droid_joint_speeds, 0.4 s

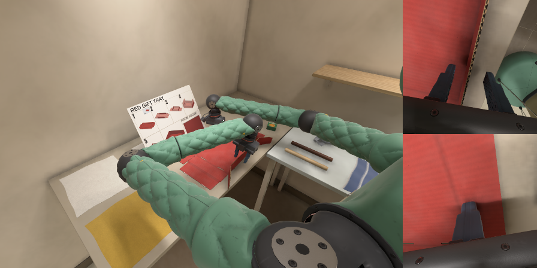R joints 71 24 -75 76 76 -103 -65, 875 -90 15, -19 -8 -98, 89 41 -21, 0. L joints 72 22 -84 115 -111 98 25, 616 -81 51, 9 4 -100, -90 -42 -10, 45. Torso joints 625. Base. Camera 50 419 701, 73 -36 -58, -42 -91 3

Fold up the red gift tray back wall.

[0.00, 0.00, 0.00, 0.00, 0.00, 0.00, 0.00, 1.00, 0.00, 0.00, 0.00, -0.01, 0.00, 0.00, -0.01, 0.59, -0.001, 0.000, 0.000, 0.000]
